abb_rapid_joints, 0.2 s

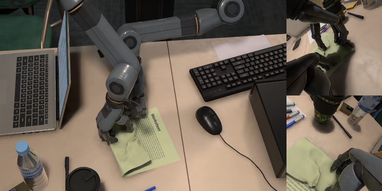R joints 95 33 -124 84 94 -51 136, 621 -111 35, -11 38 -92, 37 -85 -39, 40, tips 17 18 124, 26 75 125, 6 76 125, -15 75 121. L joints 40 14 -72 92 10 -89 90, 493 -83 21, -9 -1 -100, -98 -16 9, 96, tips 17 13 122, 29 -106 123, 6 -108 124, -18 -107 121. Torso joints 633. Camera 1333 -57 1202, -59 1 -81, 2 100 0
T_ROB_R: MoveAbsJ [95.2,33.0,-124.1,83.8,93.7,-50.5,136.3], vmax, fine, tool0;
T_ROB_R: g_MoveTo 40.4;
T_ROB_R: Set_thumb [16.6,18.5,123.7];
T_ROB_R: Set_index [26.1,75.0,124.9];
T_ROB_R: Set_middle [5.6,75.7,124.9];
T_ROB_R: Set_ring [-15.1,75.0,121.2];
T_ROB_L: MoveAbsJ [40.0,13.7,-72.1,91.9,9.7,-88.7,89.8], vmax, fine, tool0;
T_ROB_L: g_MoveTo 96.0;
T_ROB_L: Set_thumb [17.2,13.2,121.8];
T_ROB_L: Set_index [29.1,-106.4,123.3];
T_ROB_L: Set_middle [5.6,-107.7,124.0];
T_ROB_L: Set_ring [-18.0,-106.9,121.2];
Set_torso [632.5];

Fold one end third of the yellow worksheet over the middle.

T_ROB_R: MoveAbsJ [93.5,32.7,-124.2,81.9,93.4,-49.9,135.5], vmax, fine, tool0;
T_ROB_R: g_MoveTo 40.7;
T_ROB_R: Set_thumb [16.7,18.4,123.7];
T_ROB_R: Set_index [25.8,75.5,124.9];
T_ROB_R: Set_middle [5.6,76.4,124.8];
T_ROB_R: Set_ring [-15.1,75.2,121.5];
T_ROB_L: MoveAbsJ [39.9,13.7,-71.9,91.6,10.2,-88.5,89.5], vmax, fine, tool0;
T_ROB_L: Set_thumb [16.8,13.5,121.3];
T_ROB_L: Set_index [29.0,-106.5,123.6];
T_ROB_L: Set_middle [5.6,-108.7,123.9];
T_ROB_L: Set_ring [-17.7,-106.6,121.3];
